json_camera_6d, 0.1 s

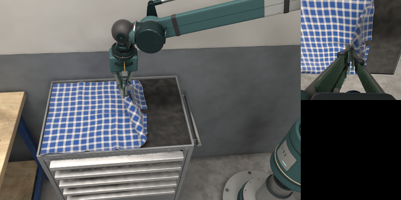R -117 -44 1171, -6 67 74, 99 -4 12, 3. Camera 1014, 4 -67 -74
{"arm": {"position": [-0.117, -0.044, 1.171], "rotation": [-0.107, -0.744, 0.660, 0.992, -0.037, 0.120], "gripper": 0.003}}

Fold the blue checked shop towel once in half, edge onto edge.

{"arm": {"position": [-0.170, -0.043, 1.165], "rotation": [-0.107, -0.743, 0.660, 0.990, -0.016, 0.143], "gripper": 0.006}}
